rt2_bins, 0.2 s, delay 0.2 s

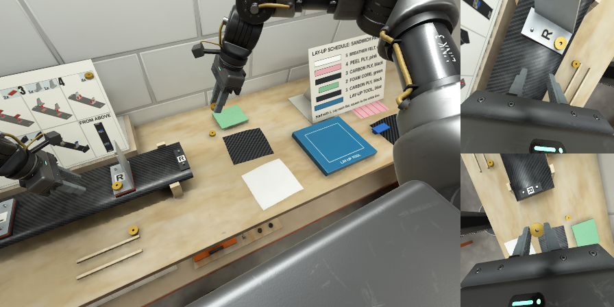R 580 -216 272, 5 34 -94, 99 -14 0, 27. L 581 213 148, 6 -33 -94, -98 -19 0, 40. Base. Head -26 52. Camera 118 -35 679, 55 -27 -79, -44 -90 0

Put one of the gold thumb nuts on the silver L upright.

0 129 128 128 128 128 128 255 128 128 128 128 128 128 161 128 128 146 128 128
